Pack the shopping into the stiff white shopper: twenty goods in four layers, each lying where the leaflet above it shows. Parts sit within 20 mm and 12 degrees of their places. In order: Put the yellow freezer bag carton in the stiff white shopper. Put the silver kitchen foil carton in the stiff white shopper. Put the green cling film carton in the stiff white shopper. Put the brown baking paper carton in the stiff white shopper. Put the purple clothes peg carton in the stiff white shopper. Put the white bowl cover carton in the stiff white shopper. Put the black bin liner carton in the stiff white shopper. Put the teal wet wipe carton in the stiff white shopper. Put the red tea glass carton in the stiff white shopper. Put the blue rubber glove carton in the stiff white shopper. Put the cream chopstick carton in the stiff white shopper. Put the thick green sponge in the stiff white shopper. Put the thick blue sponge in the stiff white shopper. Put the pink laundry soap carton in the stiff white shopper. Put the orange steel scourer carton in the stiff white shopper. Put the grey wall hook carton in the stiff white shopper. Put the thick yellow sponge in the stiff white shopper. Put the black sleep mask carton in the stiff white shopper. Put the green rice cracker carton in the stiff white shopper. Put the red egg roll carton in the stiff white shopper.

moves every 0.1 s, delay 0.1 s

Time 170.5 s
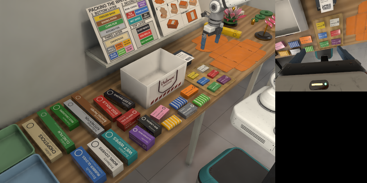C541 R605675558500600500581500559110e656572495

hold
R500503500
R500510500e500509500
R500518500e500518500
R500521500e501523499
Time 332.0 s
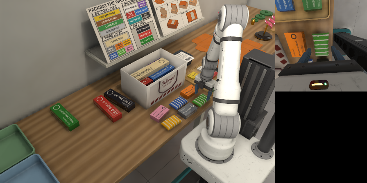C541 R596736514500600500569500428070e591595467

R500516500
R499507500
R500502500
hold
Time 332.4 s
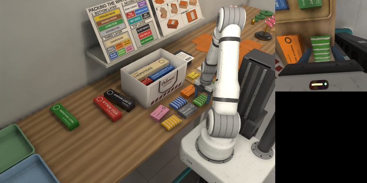C541 R596742514500600500569500427070e592599474

R500500500500500500480
hold
hold
hold
hold
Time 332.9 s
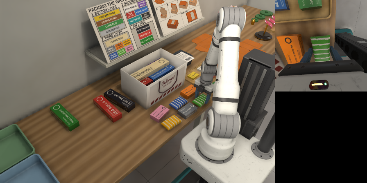C541 R596742514500600500569500427058e592599474

hold
R500493500
R500482500
R500472500500500500490
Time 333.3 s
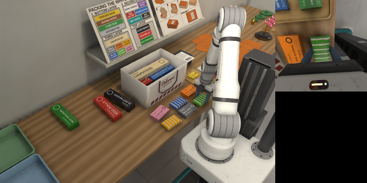C541 R596739515500600500569500427057e591598471

R500469499
R500475500
R500487500
hold
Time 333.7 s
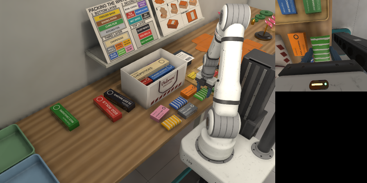C541 R596729514500600500569500427057e591593465

hold
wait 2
R497491501
R493480503
R487466506
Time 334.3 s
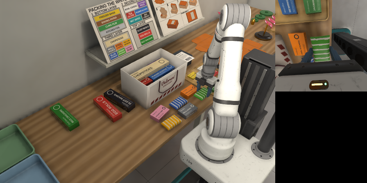C541 R596728514500600500569500427057e590592463

R482457508
R476453511
R471454512500501500500
R466458514
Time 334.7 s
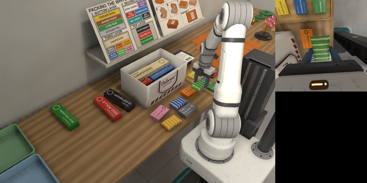C541 R589712517500600500569500427057e587586453

R462462516
R457468518
R454474521
R451481521
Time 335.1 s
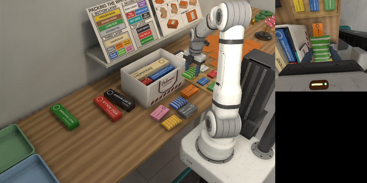C541 R574696524501600500568500427057e581584448

R450487522500501501500
R448492522
R448497522
R448501522500500500500
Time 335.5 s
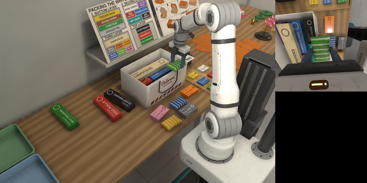C541 R551690533500600500567500426057e572589455

R451504521
R462504516
R475503510
R488501505
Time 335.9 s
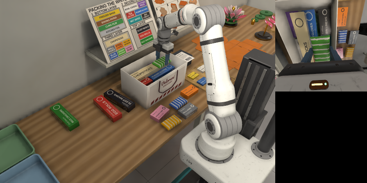C541 R535691540501600499567499426057e565593462

R494501503
hold
hold
hold
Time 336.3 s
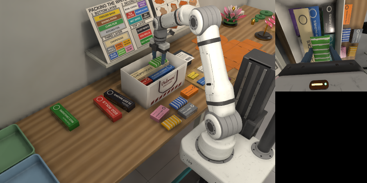C541 R531692542500600500567500426057e563595464

R500509500
R499521500
R499536500
R499543500
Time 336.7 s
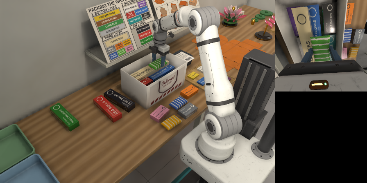C541 R531697542500600500567500426057e563596465

R499537501
R497525503
R490512510
R484504517
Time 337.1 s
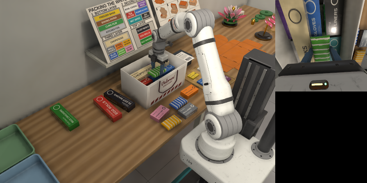C541 R530710543500600500567500426057e560601471

R482501520
R484501518
R490500512
hold
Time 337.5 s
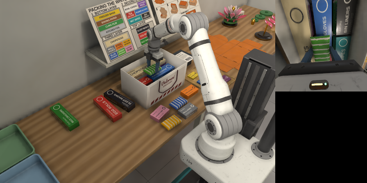C541 R524711550500600499568499426057e557606476

R503500497
R510500488
R521501477501501500500
R528501470
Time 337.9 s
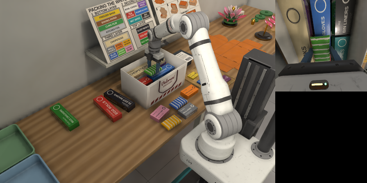C541 R527711546500600500567500426057e558603473

R526505472
R519508479
R510511488
R504512496
